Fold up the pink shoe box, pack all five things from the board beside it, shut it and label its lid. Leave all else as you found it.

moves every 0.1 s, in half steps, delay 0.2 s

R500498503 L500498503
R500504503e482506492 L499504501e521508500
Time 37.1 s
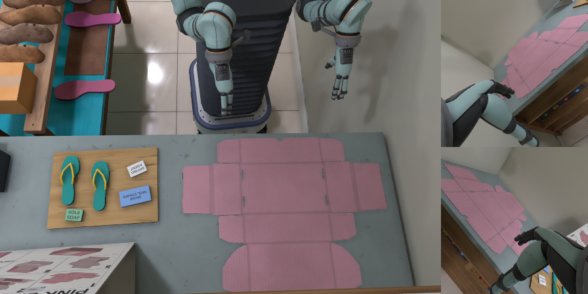C570 R507706360500600500514500401081t513490603i518589604m503589605e482715429 L583710376500600500486500599081t513510603i518411604m503410605e577718449

R499518501e455520476 L499518501e555524496
R497536500e440536465 L500534500e577538496
R500546500e433540464 L500546500e587542495
R500548500e430534461 L500548500e592536495
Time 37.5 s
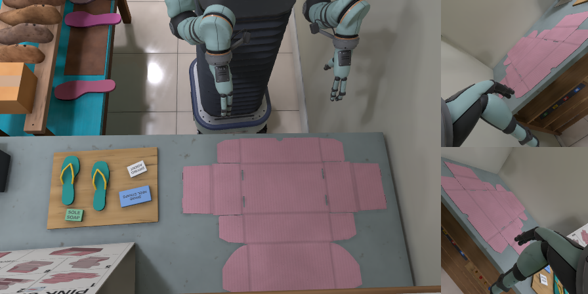C570 R507712361500600500514500401081t513490603i518589604m503589605e473719425 L583715376500600500486500599081t513510603i518411604m503410605e587723450

R499544501e430528458 L501544501e587528492
R500532503e444522456 L501532504e552530486
R500514503e481524466 L498516504e510534481
Re502514485 L498500504
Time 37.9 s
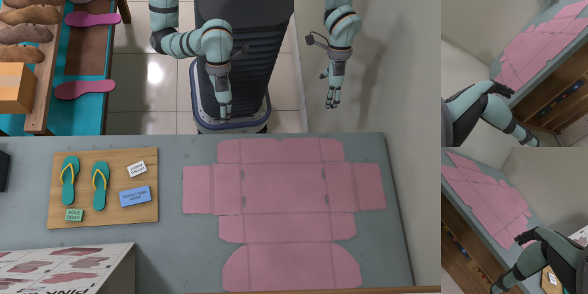C570 R507722360499600500514500401081t513490603i518589604m503589605e459726417 L583725376500600500486500599081t513510603i518411604m503410605e604731448

R500494503 L500494503
hold
hold
hold
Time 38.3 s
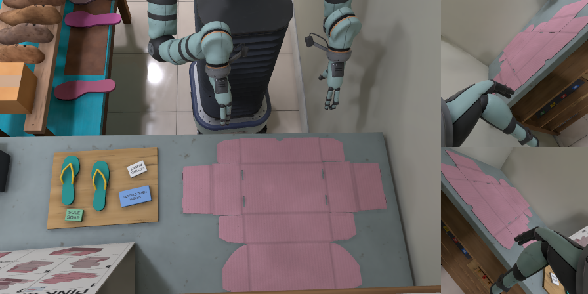C570 R507722360500600500514500401081t513490603i518589604m503589605e460728415 L583725376500600500486500599081t513510603i518411604m503410605e603733446

B502498500
B507490502
B515479504
B523469506
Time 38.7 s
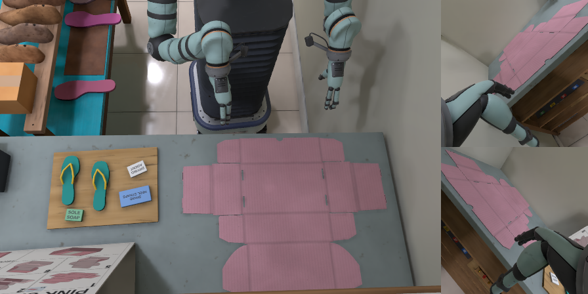C570 R507722360500600500514500401081t513490603i518589604m503589605e459728415 L583725376500600500486500599081t513510603i518411604m503410605e603733446

B529461508
B533455509
B535452509
B535453509
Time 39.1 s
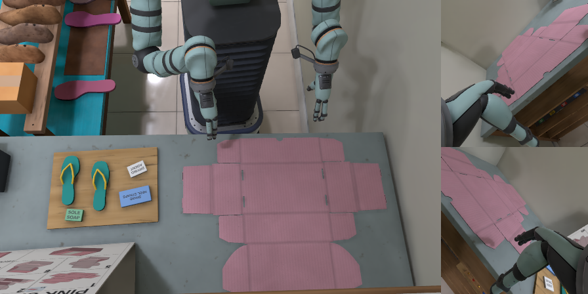C570 R494722344500600500516500401081t513490603i518589604m503589605e445728398 L569725362500600500484500599081t513510603i518411604m503410605e587733433

B532458509
B527464507
B520473505
B512484503
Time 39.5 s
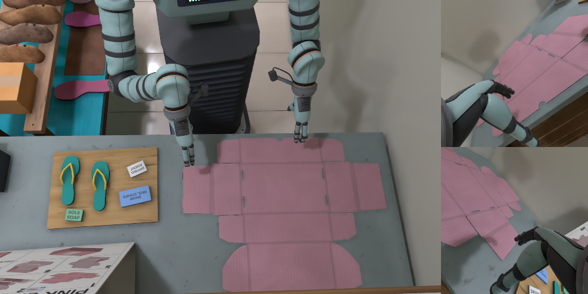C570 R482722328500600501519501402081t513490603i518589604m503589605e434728383 L557725348500600500481500598081t513510603i518411604m503410605e575733421

hold
hold
hold
hold
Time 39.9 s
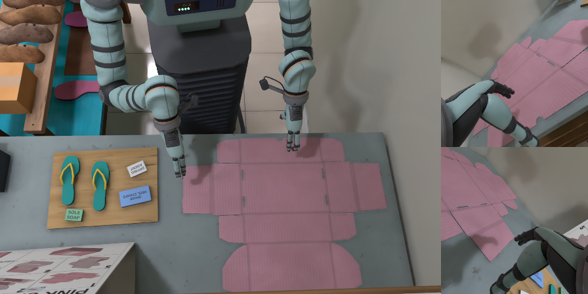C570 R478722324500600500519500402081t513490603i518589604m503589605e428728375 L553725344500600500481500598081t513510603i518411604m503410605e569733415

hold
hold
hold
hold
